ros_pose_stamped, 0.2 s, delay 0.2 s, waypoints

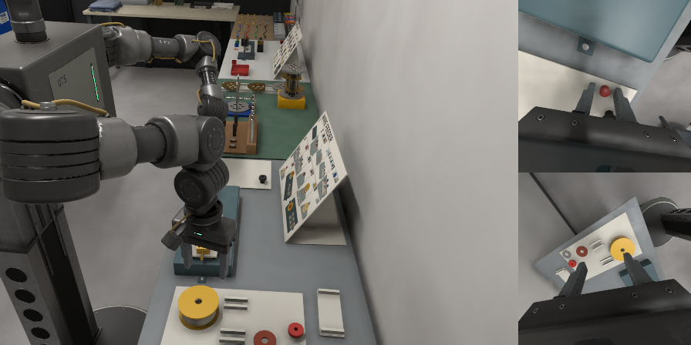R 485 -301 1113, 0 0 -100, -97 24 0, 66. L 351 348 872, 0 0 -100, -98 -18 0, 34. Camera 613 -855 1705, -5 84 -54, 100 8 4
right_pose: {position: {x: 0.4854, y: -0.3008, z: 1.1127}, orientation: {x: 0.615, y: -0.789, z: 0.000, w: 0.001}}
right_gripper: {position: 0.0663}
left_pose: {position: {x: 0.3506, y: 0.3484, z: 0.8719}, orientation: {x: 0.768, y: -0.641, z: 0.000, w: 0.002}}
left_gripper: {position: 0.0339}

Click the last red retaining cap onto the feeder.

right_pose: {position: {x: 0.4853, y: -0.3005, z: 1.1129}, orientation: {x: 0.614, y: -0.789, z: 0.000, w: 0.001}}
left_pose: {position: {x: 0.3505, y: 0.3486, z: 0.8719}, orientation: {x: 0.768, y: -0.641, z: 0.000, w: 0.002}}
left_gripper: {position: 0.0000}
